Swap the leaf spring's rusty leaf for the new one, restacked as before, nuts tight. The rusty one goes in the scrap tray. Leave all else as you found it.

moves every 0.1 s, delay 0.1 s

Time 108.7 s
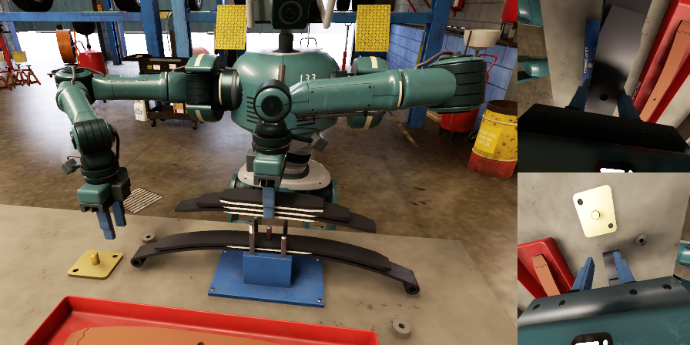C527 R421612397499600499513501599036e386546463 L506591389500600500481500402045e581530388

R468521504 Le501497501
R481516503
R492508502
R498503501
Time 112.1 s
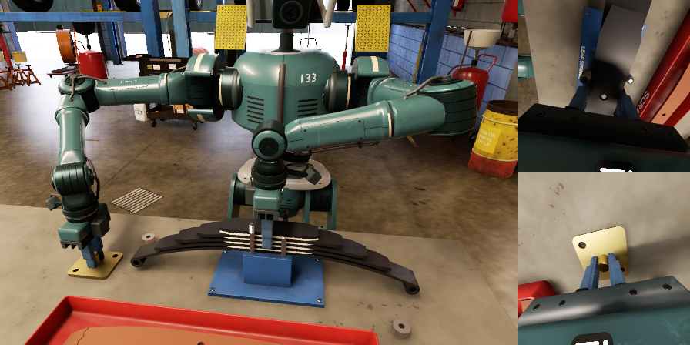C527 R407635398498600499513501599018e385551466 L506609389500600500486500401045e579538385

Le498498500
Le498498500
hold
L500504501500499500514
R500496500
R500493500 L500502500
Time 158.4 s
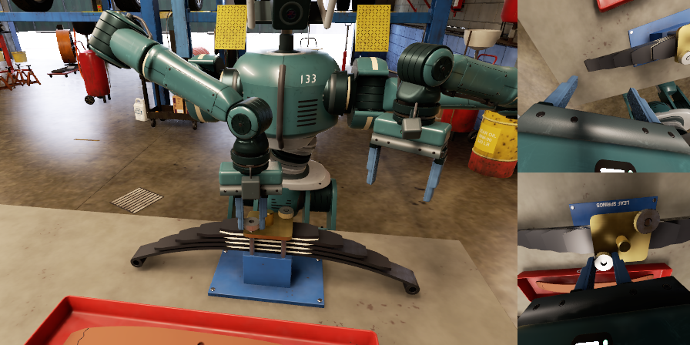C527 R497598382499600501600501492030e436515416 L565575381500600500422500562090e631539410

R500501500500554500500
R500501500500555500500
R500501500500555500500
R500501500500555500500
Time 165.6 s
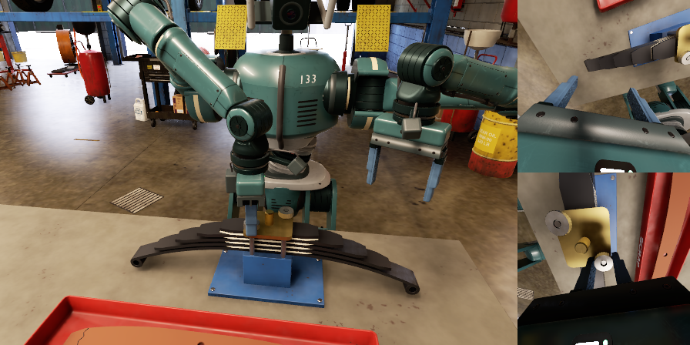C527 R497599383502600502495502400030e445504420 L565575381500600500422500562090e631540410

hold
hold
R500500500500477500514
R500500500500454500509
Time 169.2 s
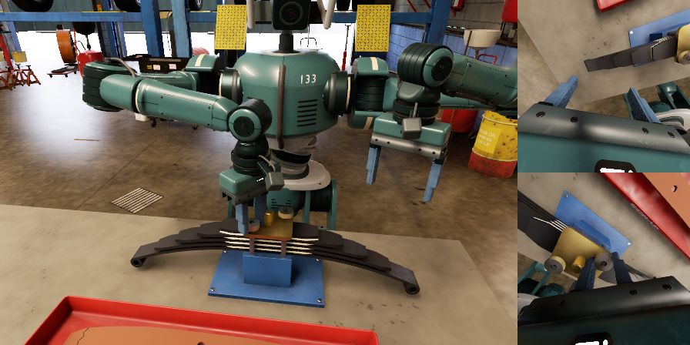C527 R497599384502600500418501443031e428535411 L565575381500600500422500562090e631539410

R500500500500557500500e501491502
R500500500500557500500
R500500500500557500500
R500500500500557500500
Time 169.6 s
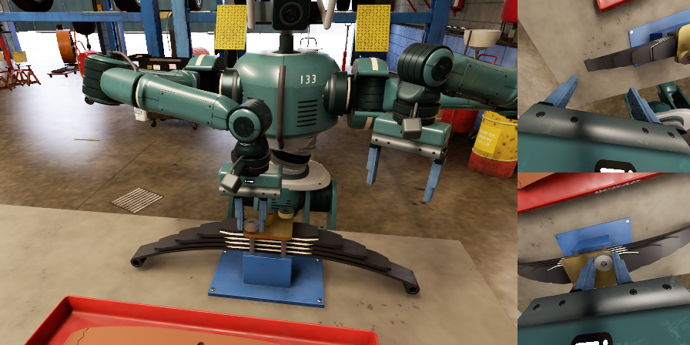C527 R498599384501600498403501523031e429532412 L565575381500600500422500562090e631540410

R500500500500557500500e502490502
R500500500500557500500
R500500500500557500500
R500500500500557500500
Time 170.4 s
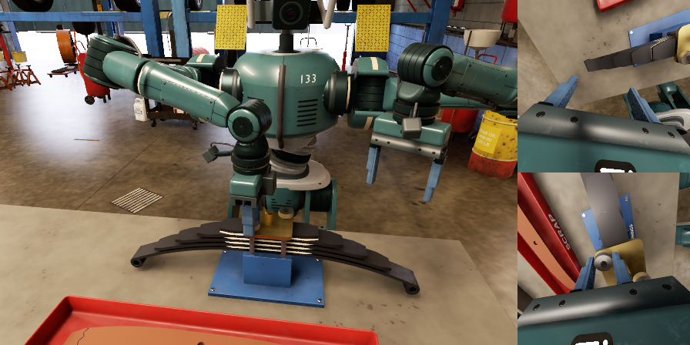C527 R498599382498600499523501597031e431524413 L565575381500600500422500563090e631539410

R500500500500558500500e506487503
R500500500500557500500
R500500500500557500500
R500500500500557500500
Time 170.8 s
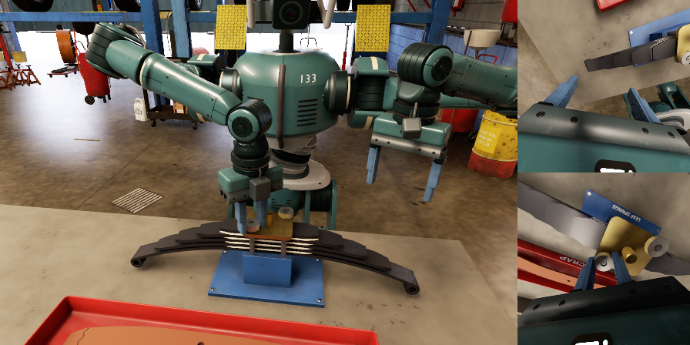C527 R497599382498600501592501540031e433519414 L565575381500600500422500563090e631539410

R500500500500558500500e508485505
R500500500500557500500
R500500500500557500500
R500500500500557500500
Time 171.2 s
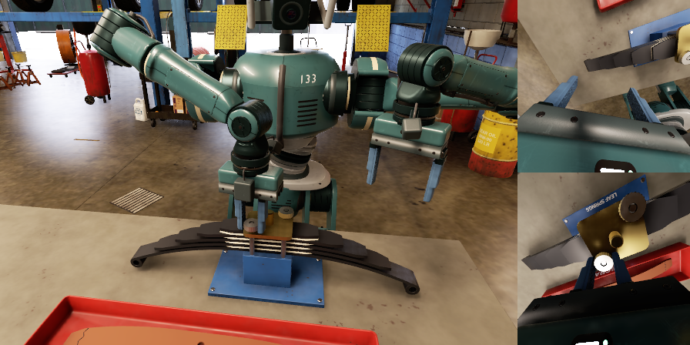C527 R497599382499600502591501458031e437514416 L565575381500600500422500562090e631539410

R500500500500557500500
R500500500500557500500e514483507
R500500500500557500500
R500500500500553500500
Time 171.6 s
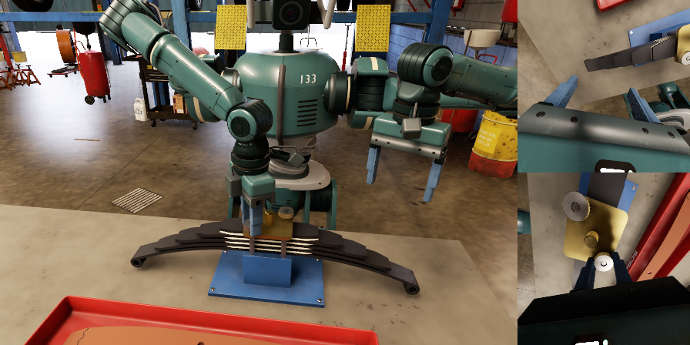C527 R496599383501600502530501405031e441508418 L565575381500600500422500563090e631539410

R500500500500534500500
R500500500500513500500
hold
hold
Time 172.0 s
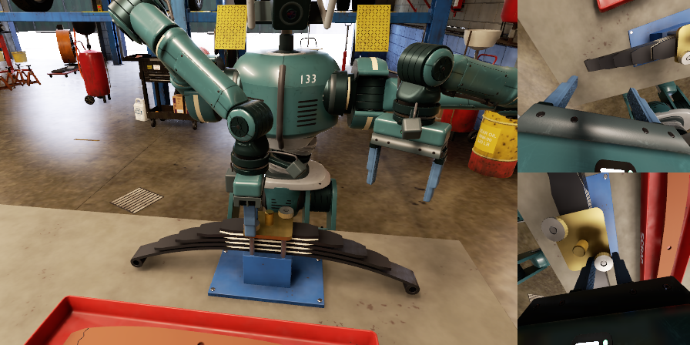C527 R497600384502600501490501401031e446504420 L565575381500600500422500563090e631539410

R500500500500477500514
R500500500500453500509
R500500500500443500500
R500500500500443500500
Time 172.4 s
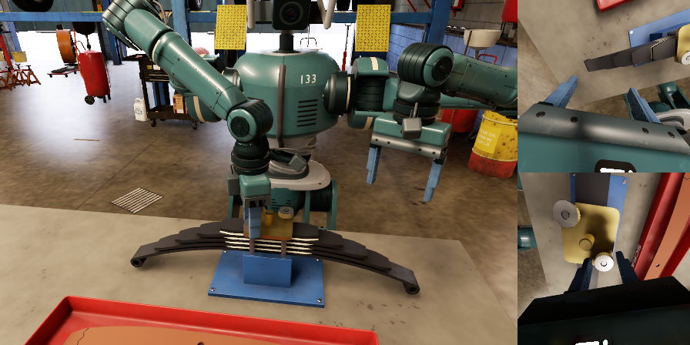C527 R496599383501600502532502405040e443506419 L565575381500600500422500563090e631539410

R500500500500443500500
R500500500500443500500
R500500500500444500500e492512496
R500500500500443500500
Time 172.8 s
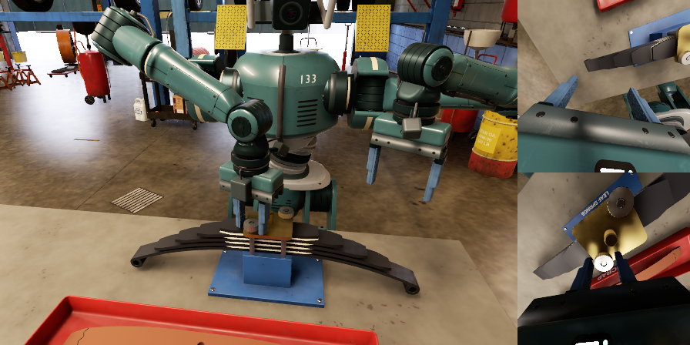C527 R497599383499600502592502460040e437513416 L565575381500600500422500563090e631539410

R500500500500443500500
R500500500500443500500
R500500500500443500500
R500500500500444500500e495510497
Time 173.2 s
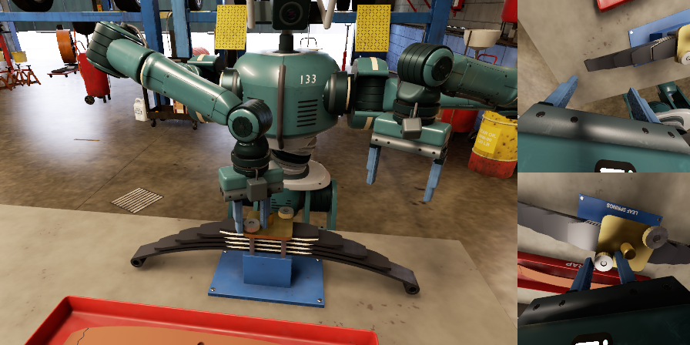C527 R497599382498600501595502532040e434519415 L565575381500600500422500562090e631540410

R500500500500443500500
R500500500500443500500
R500501500500443500500
R500501500500443500500e497509498
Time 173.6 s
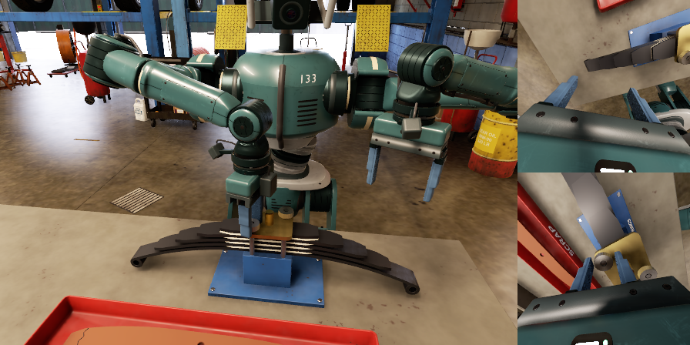C527 R498599382498600499531502595040e432524413 L565575381500600500422500563090e631539410

R500500500500443500500
R500500500500443500500
R500500500500443500500
R500501500500444500500e498506499
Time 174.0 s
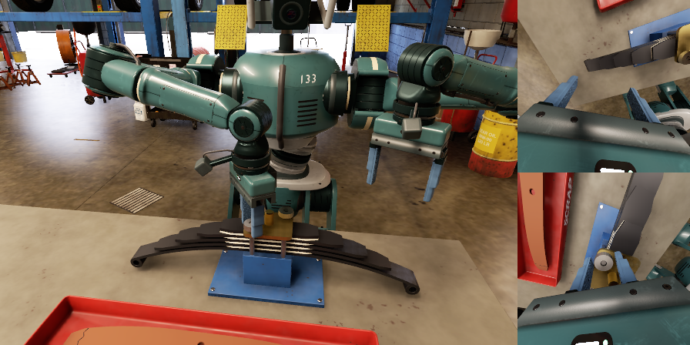C527 R498600383499600498451502587040e430528412 L565575381500600500422500562090e631539410

R500500500500443500500
R500500500500443500500
R500500500500443500500
R500500500500443500500
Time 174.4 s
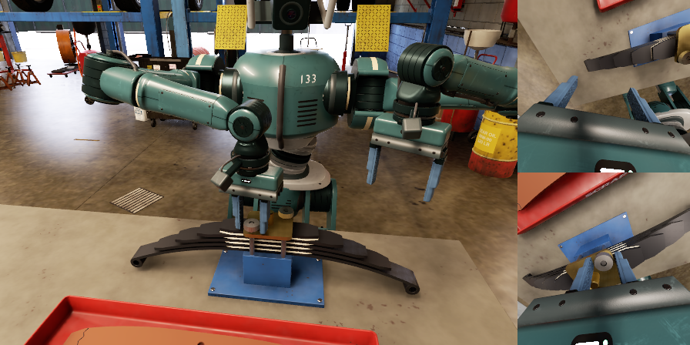C527 R498599384501600498403502522040e429532412 L565575381500600500422500562090e631539410

R500500500500443500500e500505499
R500500500500444501500
R500500500500443501500
R500500500500447500478
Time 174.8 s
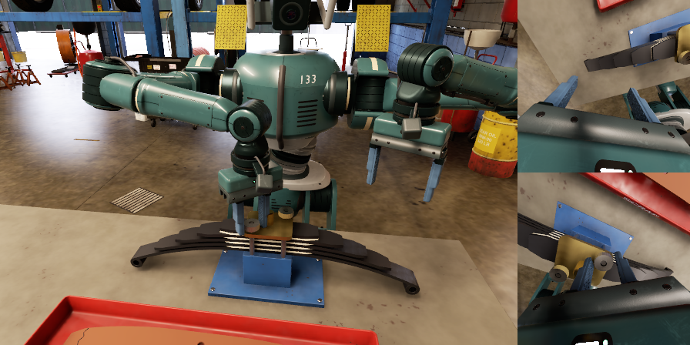C527 R497599384502600499418501443040e428534411 L565575381500600500422500563090e631540410

R500501500500465500500
R500500500500489500500
R500500500500519500500
R500500500500544500500e501492501
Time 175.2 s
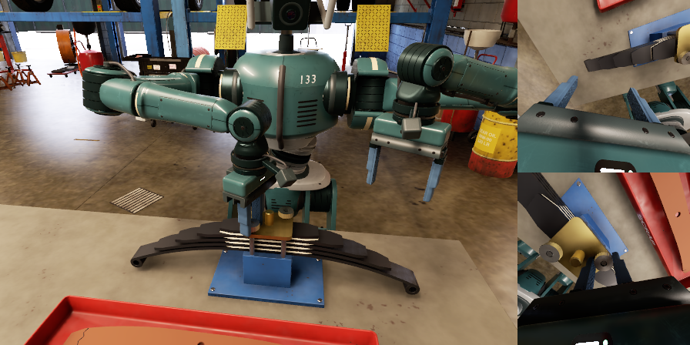C527 R497600384502600500444502417031e428537411 L565575381500600500422500563090e631540410

R500500500500555500500
R500500500500557500500
R500500500500557500500
R500500500500557500500e503491501
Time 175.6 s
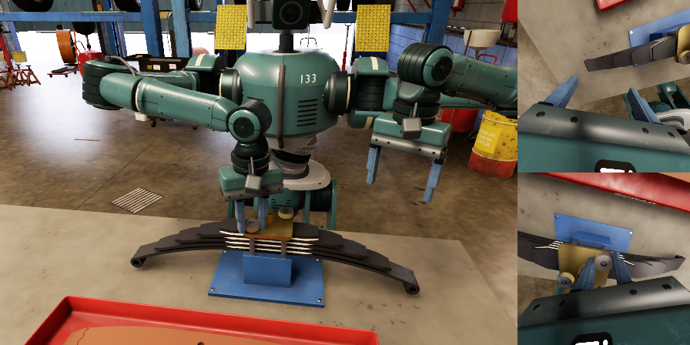C527 R498600384502600499402502481031e428534411 L565575381500600500422500563090e631539410

R500500500500557500500
R500500500500558500500
R500500500500558500500
R500500500500557500500e503490502
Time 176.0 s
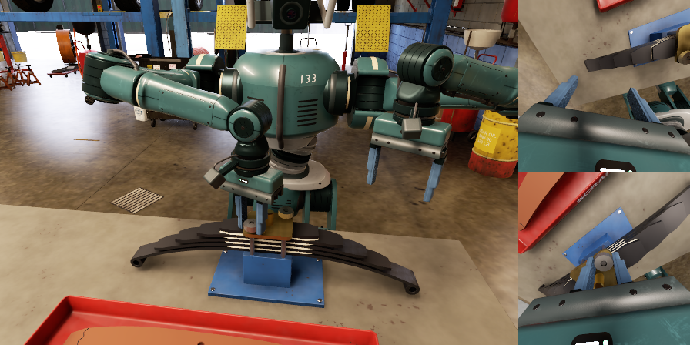C527 R498600383500600498421502561031e429531412 L565575381500600500422500563090e631539410

R500500500500557500500
R500500500500557500500
R500500500500557500500
R500500500500558500500e504487503
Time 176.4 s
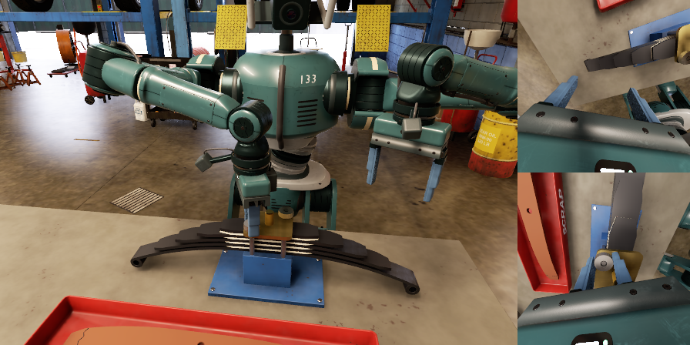C527 R498600383499600498481502598031e430527413 L565575381500600500422500562090e631540410

R500500500500558500500
R500500500500557500500
R500500500500556500500
R500500500500557500500
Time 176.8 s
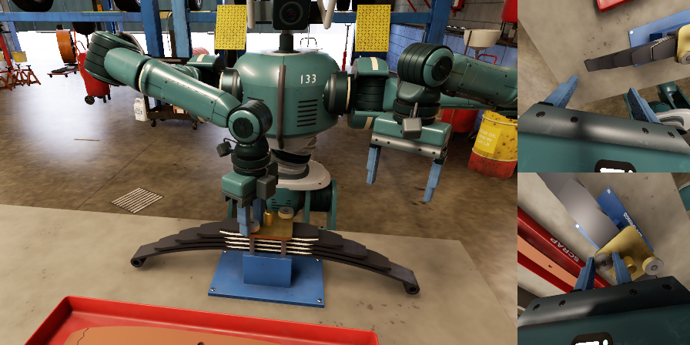C527 R498600382498600500568502573031e432523414 L565575381500600500422500563090e631539410

R500500500500557500500e506486504
R500500500500557500500
R500500500500557500500
R500500500500557500500
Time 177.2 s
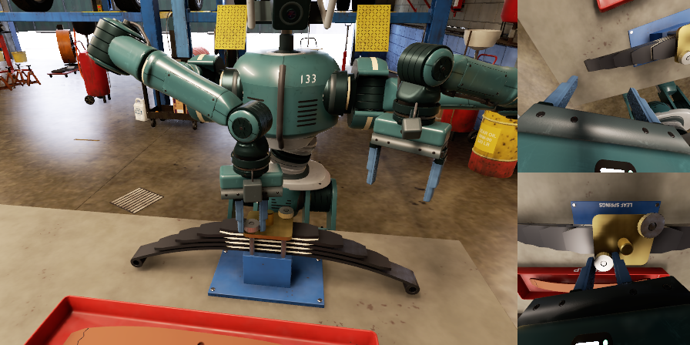C527 R497600382498600502600502499031e435518415 L565575381500600500422500563090e631539410

R500500500500557500500
R500500500500558500500e511483506
R500500500500558500500
R500500500500557500500
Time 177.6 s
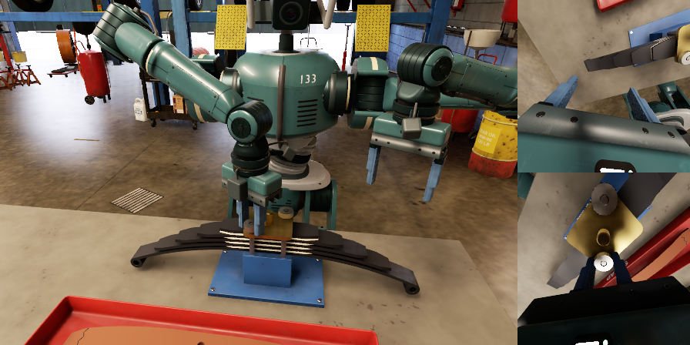C527 R496600383500600502574502432031e438512417 L565575381500600500422500563090e631539410

R500500500500557500500
R500500500500553500500
R500500500500534500500
hold
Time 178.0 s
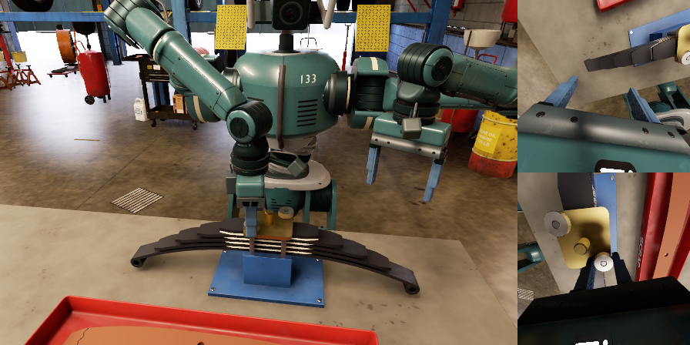C527 R497600383502600502501502400031e444506419 L565575381500600500422500563090e631539410

R500500500500502500500
hold
hold
R500500500500478500514
R500500500500457500508
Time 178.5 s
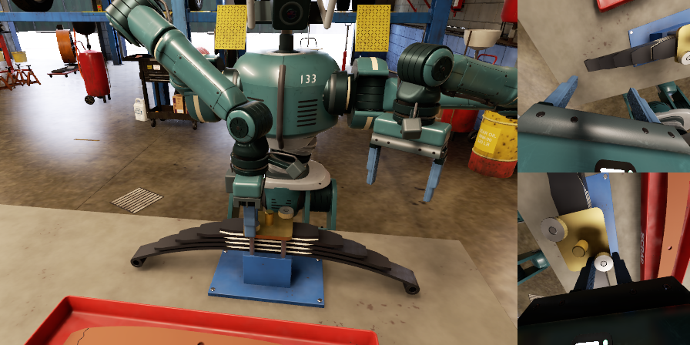C527 R497600384502600501489502401031e444505420 L565575381500600500422500563090e631539410

R499500500500449500500
R499500500500449500500
R500500500500448500500
R500500500500447500500
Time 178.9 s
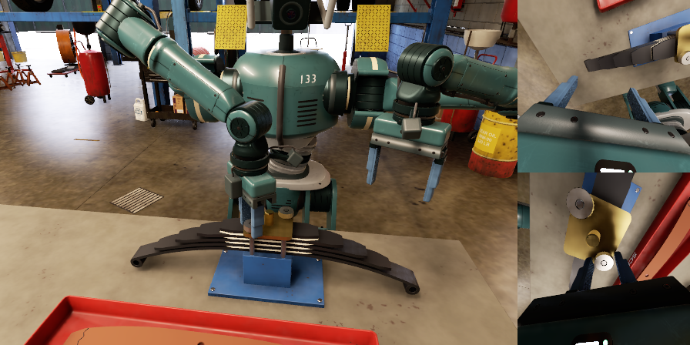C527 R496600383501600502554502416039e439510417 L565575381500600500422500563090e631539410

R500500500500447500500
R500501500500448500500e494511496
R501501500500448500500
R501500499499448500500
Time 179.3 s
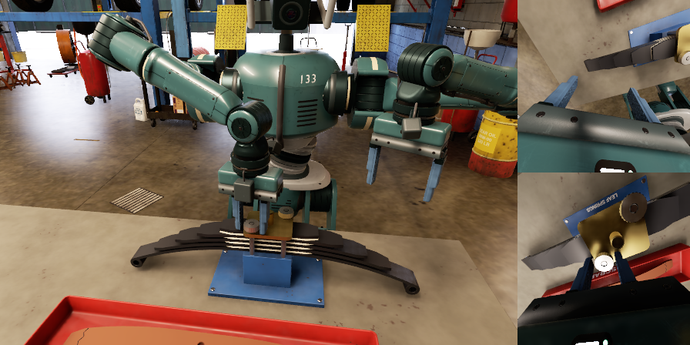C527 R497600382499600503595502468039e435516415 L565575381500600500422500563090e631539410

R500500500500448500500
R500500500500448500500
R500500500500448500500e495509498
R500500500500448500500
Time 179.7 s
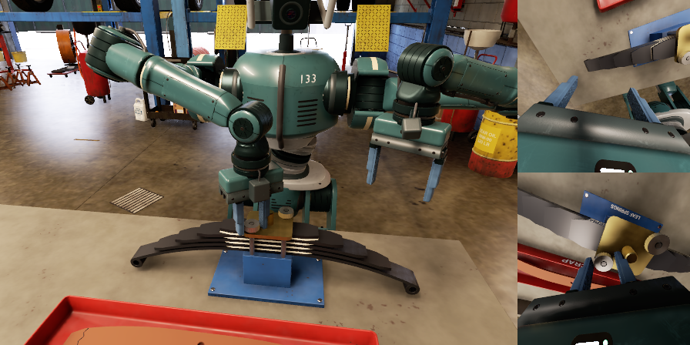C527 R497600382498600501586502551039e433521414 L565575381500600500422500563090e631539410

R500500500500448500500
R500500500500447500500
R499500500500447500500e498508498
R500500500500448500500
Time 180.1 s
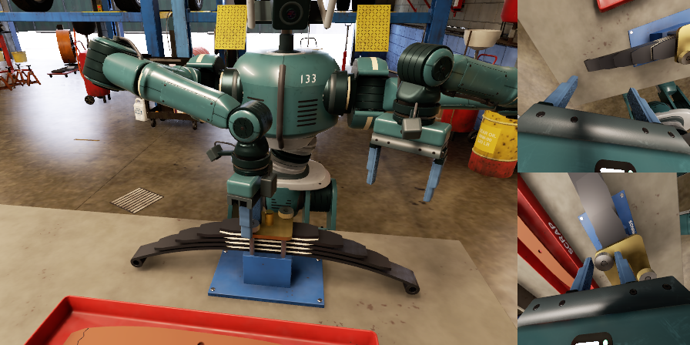C527 R498600382498600499536502593039e431526413 L565575381500600500422500563090e631539410

R500500500500448500500
R500500500501452500479
R500500500500468500500
R501500500500486500500
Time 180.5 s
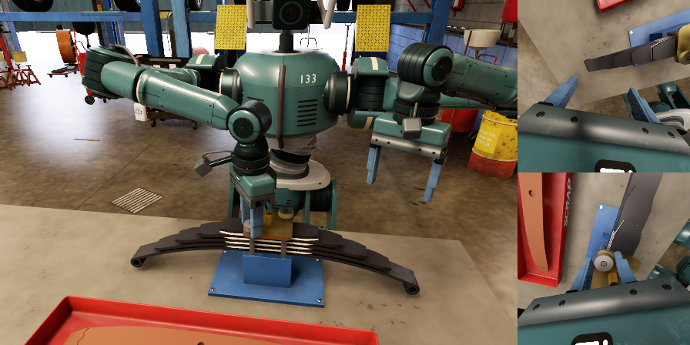C527 R498600383499600498461502592039e430529412 L565575381500600500422500562090e631539410

hold
hold
R500500500500500500500
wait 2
R500500500500520500500e502494501
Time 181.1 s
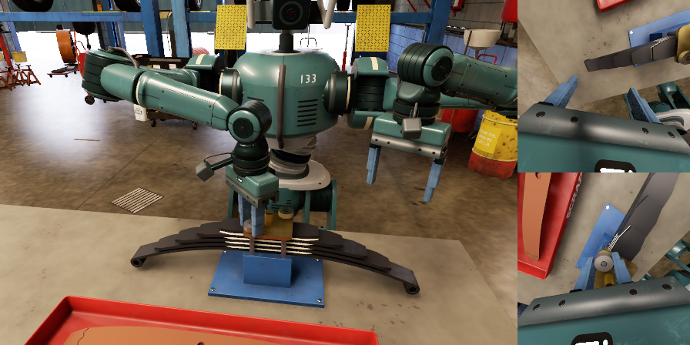C527 R498600383499600498443502582031e429530412 L565575381500600500422500563090e631539410

R500501500500541500500
R501501500500549500500
R501501500500550500500
R501501500500550500500e504490502
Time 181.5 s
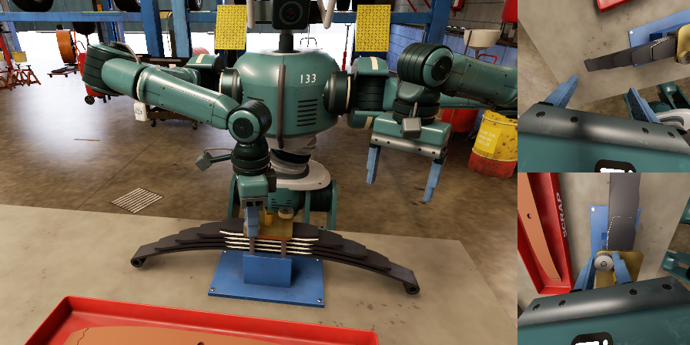C527 R498600383498600498495502600031e430527413 L564575381500600500422500563090e631539410

R500500500500550500500
R500501500500550500500
R500501500500550500500
R500501500500550500500e505488503
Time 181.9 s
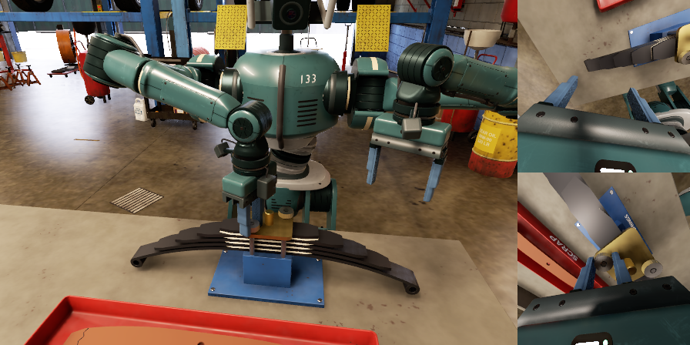C527 R498600382498600500563502578031e432524413 L565575381500600500422500562090e631539410

R500501500500550500500
R500501500500550500500
R500501500500549500500
R500501500500541500500
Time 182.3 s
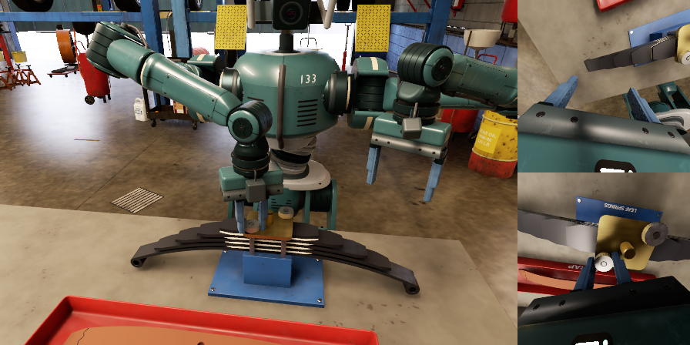C527 R497600382498600501597502525031e434519414 L565575381500600500422500562090e631539410

R500501500500534500500
R500501500500530500500
R500501500500527500500
R500501500500521500500
